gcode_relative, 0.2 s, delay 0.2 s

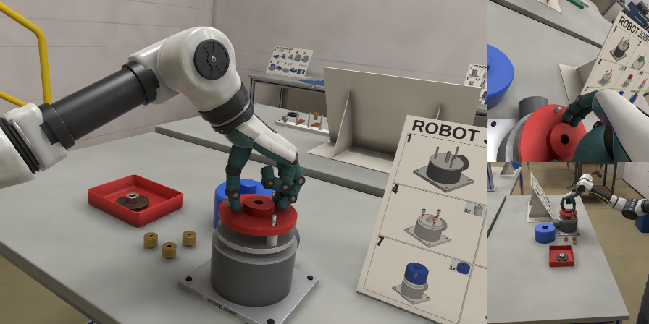R 521 -625 147, 0 0 -100, 84 -54 0, 54, tips 15 12 124, 23 81 125, 6 82 126, -10 42 63, -22 39 57. Base. Camera 80 -902 387, 77 54 -33, 60 -80 8

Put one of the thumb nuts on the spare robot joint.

G91 G1 X-0.6 Y0.0 Z4.8 A0.0 B0.0 C0.0 S54.0
